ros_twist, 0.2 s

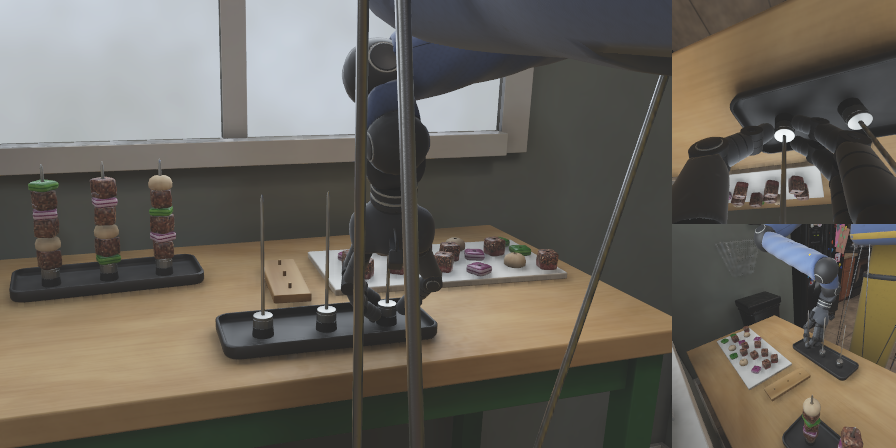R 611 -104 39, 34 -16 -93, 45 90 0, 21, tips 0 -24 176, 15 19 177, -15 20 177. Camera -246 346 414, 89 -38 -26, -39 -92 2

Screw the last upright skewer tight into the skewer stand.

twist: {linear: {x: 0.000, y: 0.004, z: 0.000}, angular: {x: 0.01, y: 0.01, z: 0.82}}
gripper: {position: 0.033}
thumb: {thumb_x: 0.000, thumb_y: -0.024, thumb_z: 0.001}
index: {index_x: 0.000, index_y: 0.035, index_z: 0.000}
middle: {middle_x: 0.000, middle_y: 0.026, middle_z: 0.000}
